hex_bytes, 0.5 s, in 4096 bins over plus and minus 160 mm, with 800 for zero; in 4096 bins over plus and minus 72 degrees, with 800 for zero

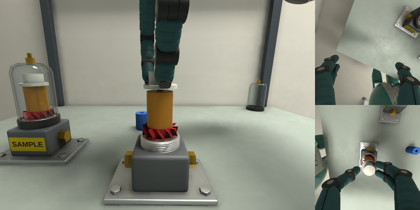R 3 -2 169, -1 100 0, -12 0 99, 34, tips 0 -26 145, 12 25 146, -12 25 146. L -309 -18 57, 0 100 0, 91 0 41, 126, tips 0 75 145, 12 -74 147, -12 -74 147. Base. Head -24 12. Camera 135, 0 21 98, 100 0 0

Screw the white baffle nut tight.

7ED80280580280040CBBB800800800800800800800800800800800800800800800000800800800800800800800800800800800800800800
